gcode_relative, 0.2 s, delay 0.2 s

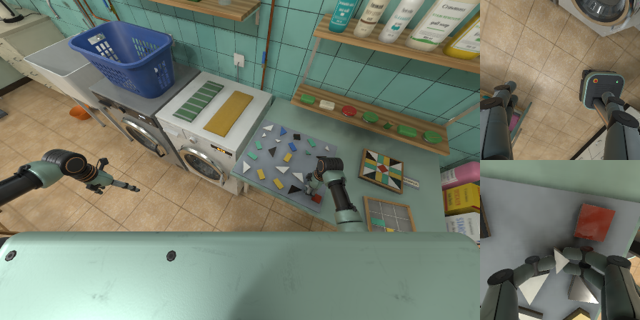R 409 -349 16, 0 0 -100, -96 29 0, 8, tips 0 -14 129, 12 12 131, -12 11 131. L 346 512 157, 0 0 -100, 0 -100 0, 126, tips 0 75 145, 12 -74 147, -12 -74 147. Base. Camera 120 1 801, 50 0 -87, 0 -100 0

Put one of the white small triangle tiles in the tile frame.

T1 G91 G1 X-3.1 Y-5.1 Z3.5 A-0.1 B0.0 C-0.8 S0.0
